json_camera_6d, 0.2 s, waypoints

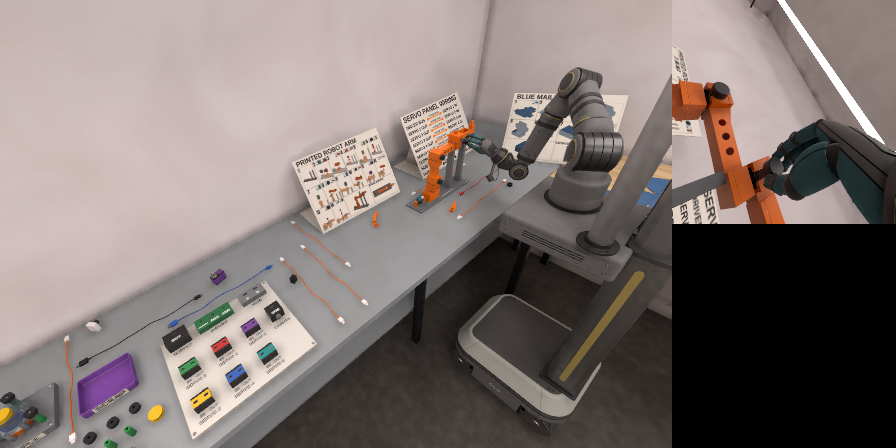R 513 -324 1202, -60 -45 66, -49 -45 -75, 14, tips 13 24 105, 20 53 106, 5 49 105. Base. Camera 785, -11 -78 -62
{"arm": {"position": [0.513, -0.324, 1.202], "rotation": [-0.629, 0.776, -0.051, -0.489, -0.445, -0.750], "gripper": 0.014, "thumb": [0.013, 0.024, 0.105], "index": [0.020, 0.053, 0.106], "middle": [0.005, 0.049, 0.105]}, "base": [0.000, 0.000, 0.000]}

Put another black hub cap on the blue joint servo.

{"arm": {"position": [0.512, -0.325, 1.204], "rotation": [-0.628, 0.776, -0.052, -0.490, -0.447, -0.749], "gripper": 0.001, "thumb": [0.015, 0.034, 0.102], "index": [0.019, 0.044, 0.103], "middle": [0.005, 0.047, 0.104]}, "base": [0.000, 0.000, 0.000]}
